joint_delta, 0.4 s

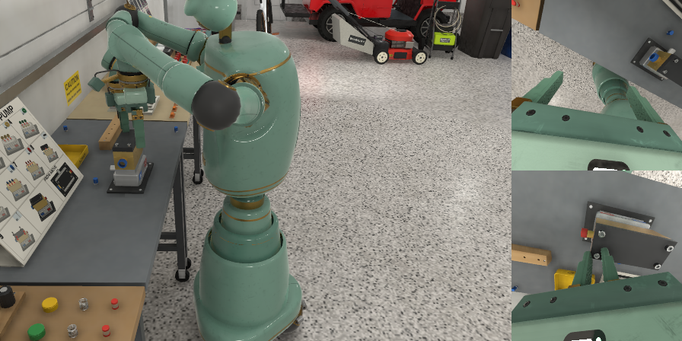R joints 122 20 -106 113 -99 89 -130, 396 -42 1006, 0 0 -100, -22 98 0, 17. L joints 141 65 -104 128 -103 122 -156, 350 271 1122, 0 0 -100, 5 -100 0, 110. Torso joints 294. Base. Camera 331 1276 1567, -24 -84 -49, -97 25 4

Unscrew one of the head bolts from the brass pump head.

R490503512503483515785500 B500500500
